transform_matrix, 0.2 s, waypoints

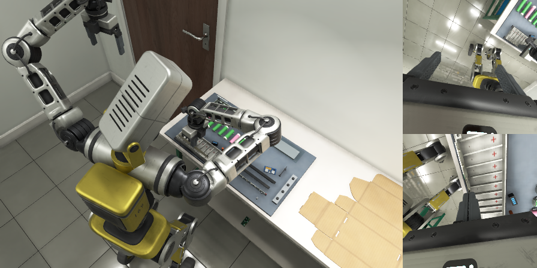R 338 -62 67, -12 2 -99, 96 -27 -12, 0. L 344 283 448, 0 0 -100, 0 -100 0, 110. Base. Camera -281 -384 1076, 54 25 -80, 44 -90 2
right matrix: 0.269 0.956 -0.118 0.338 0.963 -0.269 0.023 -0.062 -0.010 -0.120 -0.993 0.067; gripper: 0.000
left matrix: 1.000 0.001 0.000 0.344 0.001 -1.000 0.000 0.283 0.000 0.000 -1.000 0.448; gripper: 0.110
base: 0.000 0.000 0.000

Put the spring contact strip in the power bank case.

right matrix: 0.270 0.956 -0.117 0.339 0.963 -0.268 0.032 -0.060 -0.001 -0.121 -0.993 0.060
left matrix: 1.000 0.001 0.000 0.344 0.001 -1.000 -0.001 0.282 0.000 0.001 -1.000 0.448
